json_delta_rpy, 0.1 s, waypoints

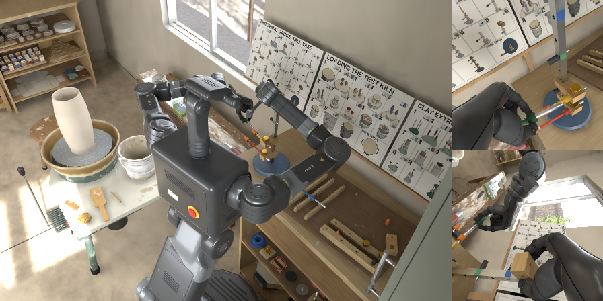R 484 107 387, 66 -7 -75, 25 96 13, 30, tips 11 25 123, 25 69 125, 6 71 125, -10 43 56, -22 41 51. L 483 237 219, -9 -27 -96, -94 34 0, 5, tips 16 -33 124, 16 -60 125, 7 -45 63, -10 -43 56, -22 -42 50. Base. Camera -604 -685 1315, 53 51 -67, 69 -72 0

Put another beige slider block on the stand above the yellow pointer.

{"right": {"position": {"x": -2.9, "y": -2.8, "z": -78.0}, "rotation": {"roll": 0.0, "pitch": 0.8, "yaw": -0.1}, "grip": 0.00, "thumb": {"thumb_x": 5.9, "thumb_y": 21.1, "thumb_z": -5.4}, "index": {"index_x": -1.8, "index_y": -13.6, "index_z": -3.3}, "middle": {"middle_x": 0.0, "middle_y": -12.0, "middle_z": -4.0}, "ring": {"ring_x": -0.3, "ring_y": -0.5, "ring_z": 0.2}, "little": {"little_x": 0.7, "little_y": -0.9, "little_z": 0.8}}, "left": {"position": {"x": -1.4, "y": -1.4, "z": 0.0}, "rotation": {"roll": 0.3, "pitch": -0.3, "yaw": 0.2}, "grip": 0.00, "thumb": {"thumb_x": 1.0, "thumb_y": -12.9, "thumb_z": -3.9}, "index": {"index_x": 1.5, "index_y": 12.7, "index_z": -4.3}, "middle": {"middle_x": 0.0, "middle_y": 0.0, "middle_z": -0.1}, "ring": {"ring_x": -0.1, "ring_y": -0.3, "ring_z": -0.1}, "little": {"little_x": 0.4, "little_y": 0.0, "little_z": -0.1}}, "base": {"forward": 0.0, "left": 0.1, "turn_left": 0.0}}
